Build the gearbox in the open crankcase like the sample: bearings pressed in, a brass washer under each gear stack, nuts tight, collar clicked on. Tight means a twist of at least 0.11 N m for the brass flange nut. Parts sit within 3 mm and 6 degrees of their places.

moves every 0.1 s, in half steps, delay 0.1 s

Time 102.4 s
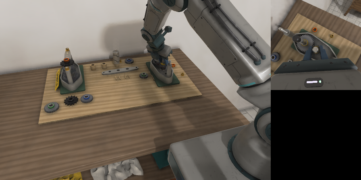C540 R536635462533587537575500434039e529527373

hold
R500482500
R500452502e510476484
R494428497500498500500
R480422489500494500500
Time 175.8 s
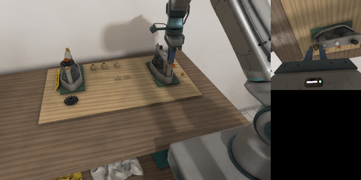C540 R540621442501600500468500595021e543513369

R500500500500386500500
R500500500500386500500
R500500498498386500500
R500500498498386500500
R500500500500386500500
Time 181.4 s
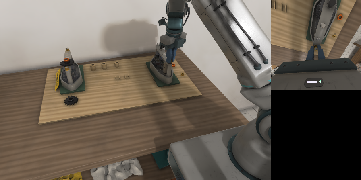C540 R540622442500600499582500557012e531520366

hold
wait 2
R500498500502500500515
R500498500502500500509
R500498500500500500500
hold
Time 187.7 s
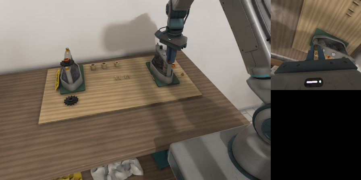C540 R540622442500600500448500585012e544512370

R500498498500614500500
R500498500500614500500
R500498500500614498500
R500498500500614498500
R500498500500616500500
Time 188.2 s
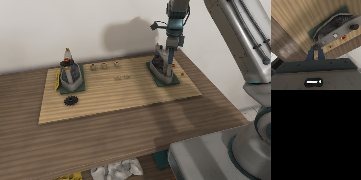C540 R540622442501600499544500590012e534517367

R500498500502592500500
R500498500502548500500
hold
R500498500500500500500
hold
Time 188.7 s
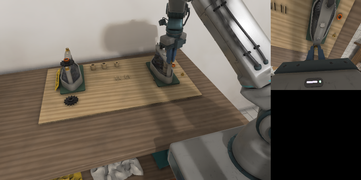C540 R540622442500600500583500556012e531519366

R500498500500500500514
R500498500500500500509
hold
hold
R500500500500476500500
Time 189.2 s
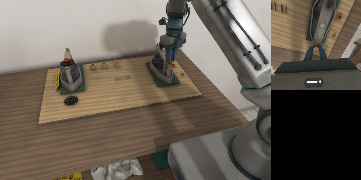C540 R540622442500600500583500556021e531519366

R500500500500432500500
R502500500500400500500
R502500500500388500500e534482509
R500500500500386500500
R498500500500384500500
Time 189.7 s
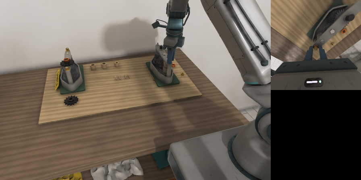C540 R540622442501600500537500593021e536516367

R500500500500384500500
R500500500500386500500
R500500498498386500500
R500500500500386500500
R500498500500386500500
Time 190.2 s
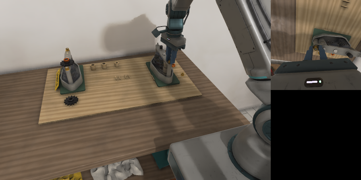C540 R540622442500600500433500574021e548511371

R500498500500386500500
R500500500500386500500
R502500500500386500500
R502500500500386500500
R500500500500386500500
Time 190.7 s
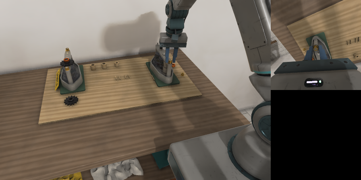C540 R540622442500600501401500483021e557509374

R500500500500386500500e524498511
R500500500500386500500
R500500500500386500500
R500500500500386500500
R500500500500386500500
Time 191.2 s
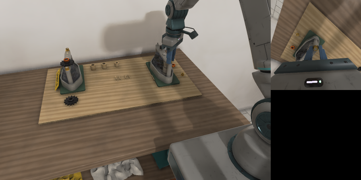C540 R540622441499600500462500408021e564509377

R500500500500386500500
R500500500500386500500
R500500500500386500500
R500500500500386500500
R500500500500386500500
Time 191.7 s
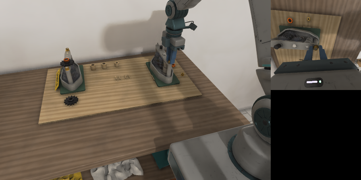C540 R540622441500600500557500418021e573509380

R502500500500410500500
R500500500500452500500
hold
hold
hold
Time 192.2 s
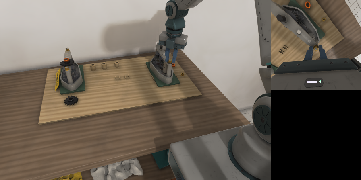C540 R540622442500600500590500457021e576510382

R502500500500500500479
hold
R500500500
hold
R500500500500524500500
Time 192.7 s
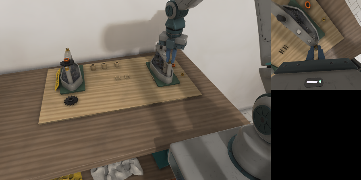C540 R540622441500600499590500457012e576510382

R500500500500568500500
R500500500500602500500
R500500500500614500500
R500500500500614500500
R500500500500614500500e462496485
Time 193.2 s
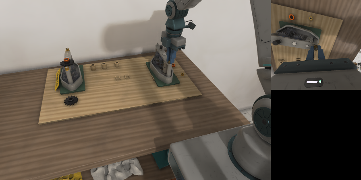C540 R540622441499600500541500409012e571509380

R500500500500614500500
R500500500500614500500
R500500500500614500500
R500500500500614500500
R500500500500614500500
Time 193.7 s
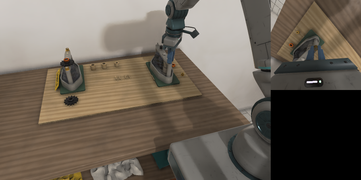C540 R540622442499600500437500422012e561509376

R500500500500614500500
R500500498500614500500
R500500498500614500500
R500500498500614500500
R500500498500614500500
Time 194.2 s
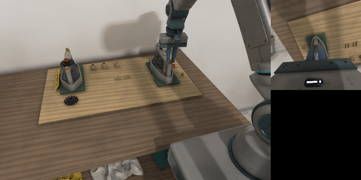C540 R540622442500600501401500511012e553510373

R500500498500614500500e460512485
R500498500498614500500
R500498500498614500500
R500498500500614500500
R500498500500614500500
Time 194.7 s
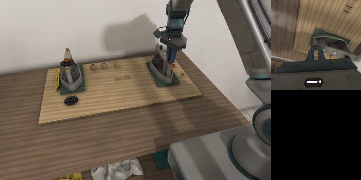C540 R540622442500600500456500590012e544513370

R500498500500616500500
R498498500500616500500
R498498500500614498500
R498498500500614498500
R500498500500614500500e456524486
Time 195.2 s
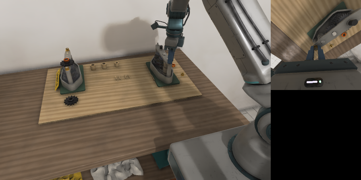C540 R540622442501600499544500590012e537516368

R500498500502590500500
R500498500502546500500
R500498500500514500500
hold
hold
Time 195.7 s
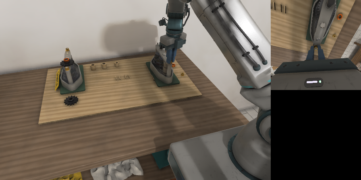C540 R540622442500600499583500556012e530520366

R498498500500498500514
R498498500500498500509
R500498500500500500500
hold
R502500500500476500500
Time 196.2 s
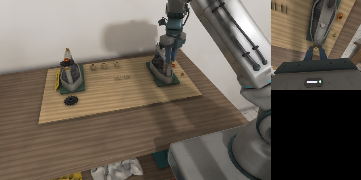C540 R540622442500600499583500556021e530520366

R500500500500432500500
R502500500500400500500
R502500500500388500500
R502500498500386500500
R500500500500386500500
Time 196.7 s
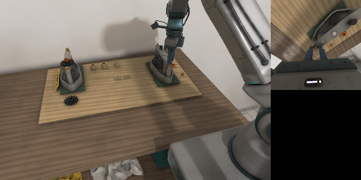C540 R540622442501600500517500598021e538515368

R500500500500386500500
R500500500500386500500
R500500500500386500500
R500500500500386500500
R500500500498386500500
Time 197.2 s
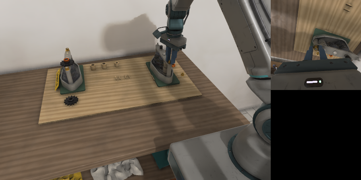C540 R540622442500600501426500567021e548511371

R500498500498386500500e530494510
R500500500500386500500
R500500500500384500500
R502500500500386500500
R502500500500386500500
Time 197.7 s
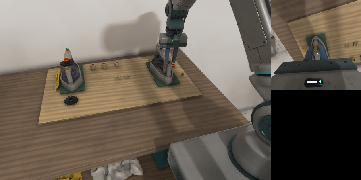C540 R540622442500600501401500483021e554510373

R500500500500386500500
R500500500500386500500
R500500500500386500500
R500500500500386500500
R500498500500386500500
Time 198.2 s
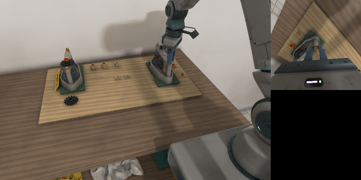C540 R540622441500600500471500404021e565509377

R500500500500386500500
R500500500500386500500
R500500500500386500500e526502513
R500500500500386500500
R500500500500386500500
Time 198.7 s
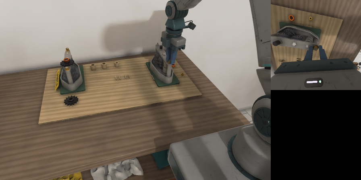C540 R540622441500600500565500424021e572509380

R500500500500410500500
R500500500500452500500
hold
hold
hold
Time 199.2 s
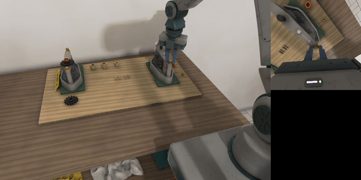C540 R540622442500600500590500457021e576510382

R502500500500500500479
hold
hold
R500500500
R500500500500524500500
R500500500500564500500
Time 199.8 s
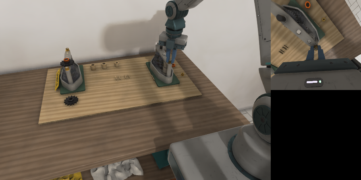C540 R540622441500600500590500457012e576510382

R500500500500596500500
R500500500500606500500
R500500500500608500500
R500500500500608500500
R500500500500608500500
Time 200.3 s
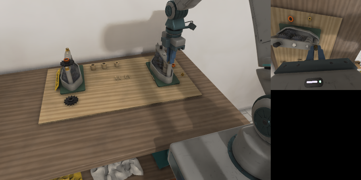C540 R540622441500600500527500404012e568509379

R502500500500608500500
R502500500500608500500
R502500500500608500500e464502485
R502500500500608500500
R500500500500608500500
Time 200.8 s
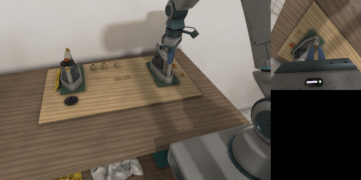C540 R540622442499600500437500422012e560509375

R500500500500608500500
R500500500500608500500
R500500500500608500500
R500500498500608500500
R500500498500608500500
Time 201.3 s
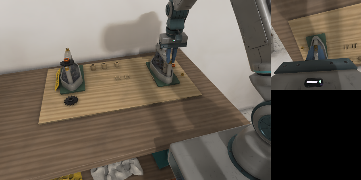C540 R540623442500600501400500506012e553510373

R500500498500608500500
R500500498500608500500
R500498500500608500500
R500500500500610500500
R500500500500610500500e458516488
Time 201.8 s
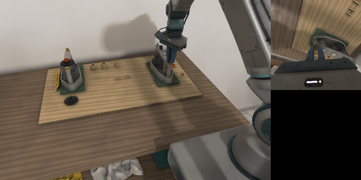C540 R540623442500600501439500579012e546512371

R500500500500600500500
R498500500500582500500
R498500500500558500500
hold
R502500500500508500500
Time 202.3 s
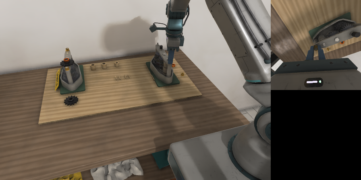C540 R540623442501600500515500599014e538515368

hold
hold
R502500500500502500515
hold
hold
hold
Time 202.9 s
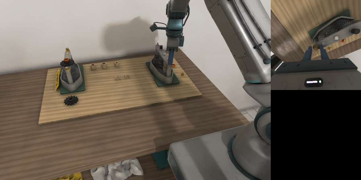C540 R540623442501600500516500599029e538515368

R500486500
R500462500
R507452507500498500500
R523466517
R539500531500498500500
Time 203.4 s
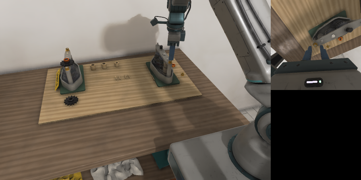C540 R542615443501600500515500599029e540513367

R554532543500498500500
R561558548500496500500
R561574548
R556582543500498500500
R550588538500498500500
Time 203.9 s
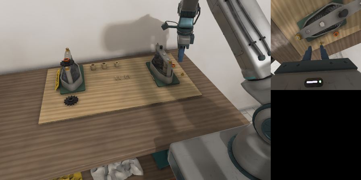C540 R556629454501600500513500599029e544522382

R538582529
R525572517
R511548507
R502522502
hold
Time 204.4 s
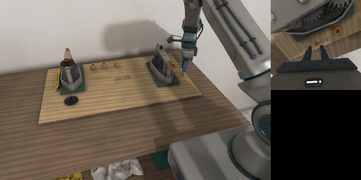C540 R562645459501600500512500599029e546531391

hold
hold
R500512500
R498524500
R498532502
R498528502
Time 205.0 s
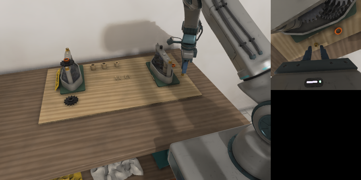C540 R562648459501600500512500599029e546533393

R500522500
R500514500
R500508500
hold
hold
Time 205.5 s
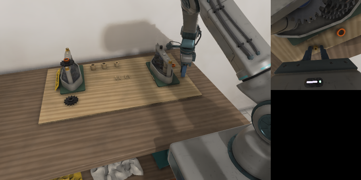C540 R562652459501600500512500599029e546536394

hold
R500500498500500500472
hold
R500500500
hold
R498486502500494500500
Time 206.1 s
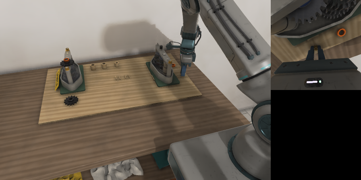C540 R562652459501600500512500599012e546536394

R496462503500482500500
R491444507500462500500e505472481
R486446512500438500500e510474486
R482454515500424500500
R482460517500418500500
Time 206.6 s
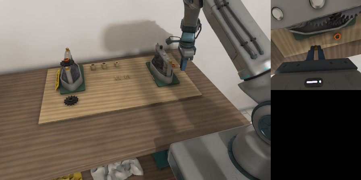C540 R559642461501600500480500598012e548530391

R484464514500418500500
R482468515500418500500
R480472515500418500500
R480472515500418500500
R482472515498418500500
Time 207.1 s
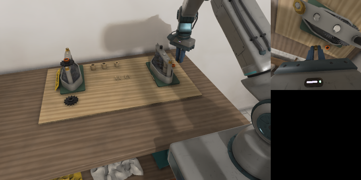C540 R554634464501600501420500560012e554526391

R482474515500418500500
R482474517500418500500
R480476515500418500500
R482476517500418500500
R480478517500418500500
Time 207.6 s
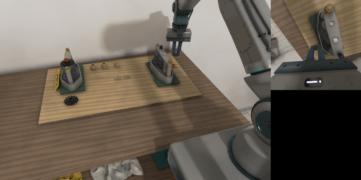C540 R550627468500600501400500491012e559525392

R482478517500418500500
R482480515500418500500
R480480515500418502500
R480480515500418500500e509508509
R480480515500416500500e507510509
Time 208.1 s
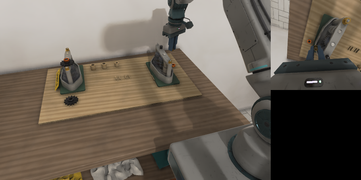C540 R545622472499600500431500427012e563526395

R480480513500416500500e508510511
R482482515500418500500
R482484515500418500500
R482484515500418500500
R480484515500418500500
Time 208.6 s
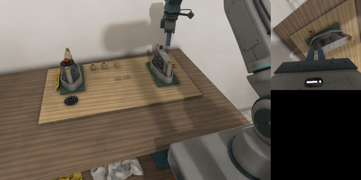C540 R540617476500600500498500400012e566529397

R482484515500418500500
R480488517500418500500
R482488517500418500500
R482490515500418500500
R482492515500416502500
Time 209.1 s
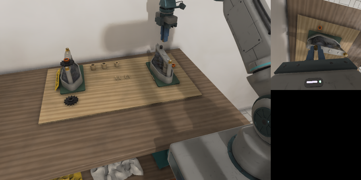C540 R536613480500600499565500424012e567534401

R480494515500416502500
R482498517500418500500
R482502517502420500500
R484512512500428500500
R487524510500444500500
